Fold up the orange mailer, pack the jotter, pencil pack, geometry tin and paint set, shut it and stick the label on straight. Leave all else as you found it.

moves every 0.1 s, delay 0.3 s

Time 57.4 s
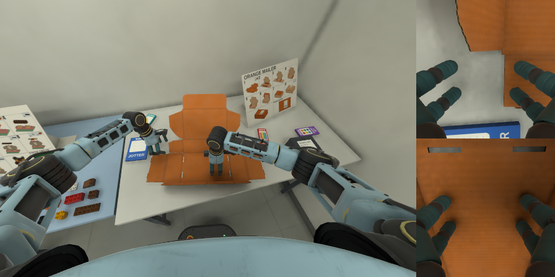C554 R507659325500600500502500400080t519452631i519548631m481548631r481452631e575594290 L439657349527596501502500400060t519538620i519462620m481462620r481538620e401582279 E496554

L519498489e498498499
L512493480
L509489472
L511485466
L515483465
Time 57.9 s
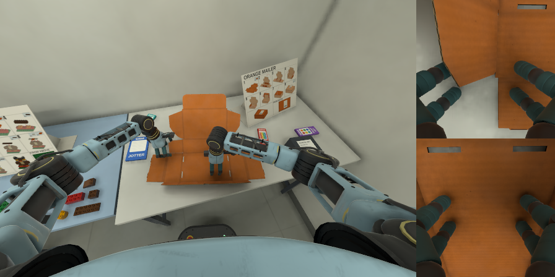C554 R507660326500600500502500400080t519452631i519548631m481548631r481452631e574594291 L446660347526597501502500400060t519538620i519462620m481462620r481538620e402584279 E496554

L522483468
L529485474
Rt499501500 L536488483
L540493493
L542499503
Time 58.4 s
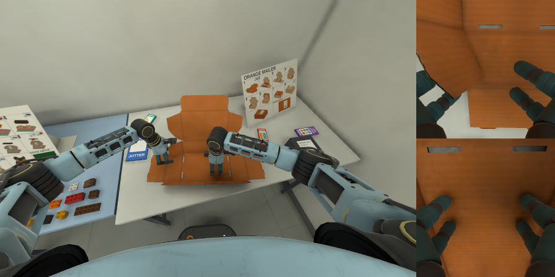C554 R507660326500600500502500400080t519452631i519548631m481548631r481452631e575594291 L452655335526597501503501400061t519538620i519461620m481462620r481538620e394582274 E496554

Rt500501500m500501501 L539504511
L533508516i500501500
L525510518
L516508515
Rm500501500 L507504508
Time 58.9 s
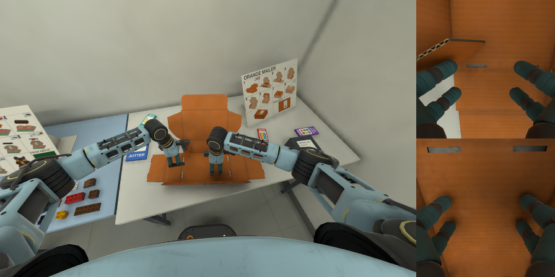C554 R507660326500600500502500400080t518452631i519548631m481548631r481452631e574594291 L467652332526597501503500400060t519538620i519462620m481462620r481538620e400584278 E496554

L491494492e488494496
L476484478
L461482471i500499501
Rt501500500 L454485469
L451489463
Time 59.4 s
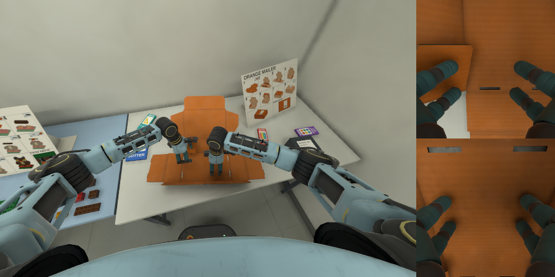C554 R507660326500600500502500400080t518452631i519548631m481548631r481452631e574594290 L473655336526597500502500400059t519538620i519463620m481462620r481538620e407586281 E496554

L451493455
L452499448
Ri500500501 L455507445i500500499
L461521448
L469533454
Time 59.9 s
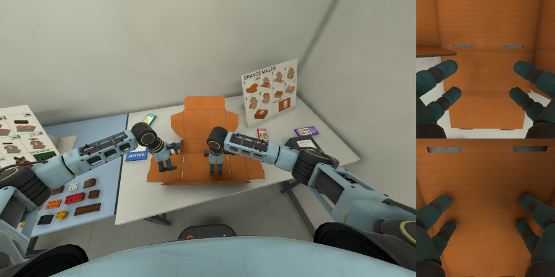C554 R507660326500600500502500400080t519452631i519548631m481548631r481452631e574594291 L455649323526597502503501400060t519538620i519462621m481462620r481538620e389580268 E496554

Rr500500499 L482531468
L495521481
L511510492
Rt499500500 L522504498
Rr500500501 L526501501
